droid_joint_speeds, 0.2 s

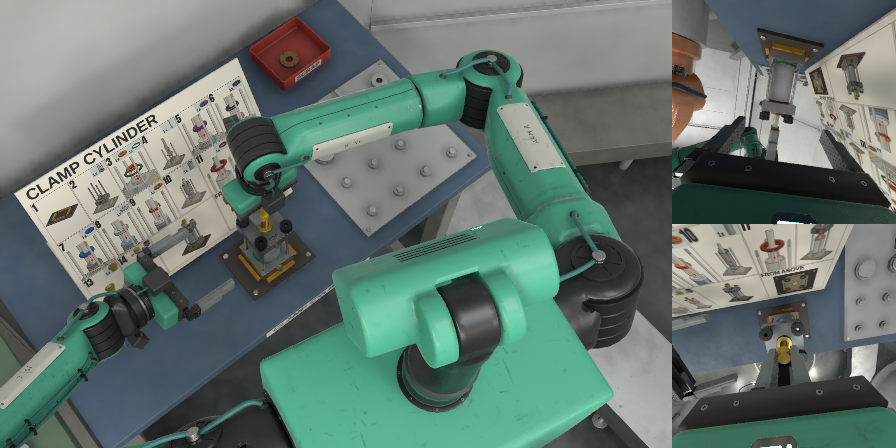R joints 72 17 -83 106 -107 96 75, 483 17 180, 1 0 -100, 21 -98 0, 19. L joints 44 64 -84 114 -5 21 55, 464 134 138, 26 -94 -21, 96 26 0, 110. Torso joints 761. Base. Camera -90 230 1436, 36 -22 -91, -46 -89 4

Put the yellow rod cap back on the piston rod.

[-0.02, 0.00, -0.02, -0.01, -0.02, -0.02, 0.00, 1.00, 0.00, 0.00, 0.00, 0.00, 0.00, 0.00, 0.00, 0.00, 0.000, 0.000, 0.000, 0.00]
